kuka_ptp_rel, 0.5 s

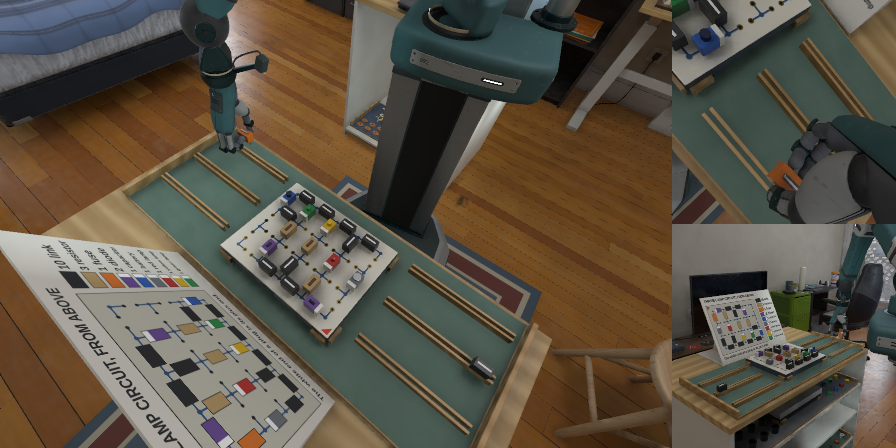R joints 51 45 106 29 -44, 326 -343 104, -60 7 -80, 79 -9 -60, 11, tips 18 51 120, 23 76 99, 5 78 104. Torso joints 716. Base. Camera 785 68 599, -53 -20 -83, -43 90 5

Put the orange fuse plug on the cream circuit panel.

PTP_REL {A1 -9.11, A2 -1.80, A3 2.87, A4 -1.25, A5 -4.32}
GRIP(0.0)
